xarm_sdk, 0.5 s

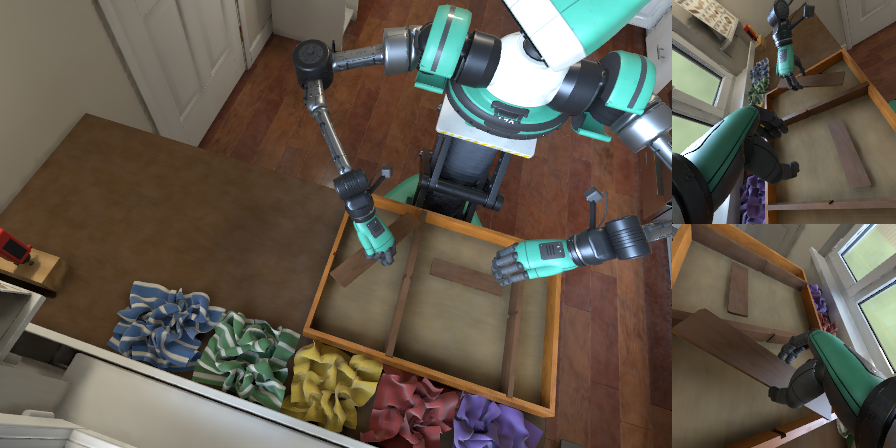R 484 -207 835, -1 0 -100, 50 87 0, 44, tips 15 13 124, 23 73 126, 6 73 125, -10 43 56, -22 42 51. L 496 81 983, 0 0 -100, -24 97 0, 49, tips 15 -15 124, 21 -79 125, 4 -79 125, -12 -80 122, -28 -82 109. Base. Camera 943 -235 1764, -47 -8 -88, -30 95 7
right.set_servo_cartesian([484.3, -206.7, 834.8, -179.8, -0.3, 150.0])
right.set_gripper_position(392)
right.move_thumb(14.8, 13.4, 124.4)
right.move_index(23.3, 72.8, 125.6)
right.move_middle(6.4, 72.6, 125.2)
right.move_ring(-10.1, 42.7, 55.7)
right.move_little(-21.9, 41.7, 50.8)
left.set_servo_cartesian([496.4, 80.7, 982.6, -180.0, 0.0, -165.8])
left.set_gripper_position(436)
left.move_thumb(15.1, -14.8, 124.1)
left.move_index(21.0, -79.2, 125.2)
left.move_middle(4.0, -79.0, 125.2)
left.move_ring(-12.4, -80.1, 121.8)
left.move_little(-27.6, -81.9, 109.1)
base.move(0.0, 0.0, 0.0)

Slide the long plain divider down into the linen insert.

right.set_servo_cartesian([487.9, -191.5, 841.3, -178.0, -0.8, 129.4])
right.set_gripper_position(258)
right.move_thumb(16.4, 40.6, 119.3)
right.move_index(22.0, 59.6, 122.5)
right.move_middle(5.9, 60.6, 121.2)
right.move_ring(-10.3, 42.7, 55.6)
right.move_little(-21.3, 41.0, 51.4)
left.set_servo_cartesian([497.3, 79.9, 984.0, -180.0, -0.1, -167.9])
left.set_gripper_position(437)
left.move_thumb(14.8, -14.4, 124.2)
left.move_index(21.0, -78.8, 125.4)
left.move_middle(4.0, -79.8, 124.9)
left.move_ring(-12.4, -79.9, 121.8)
left.move_little(-27.7, -82.8, 109.1)
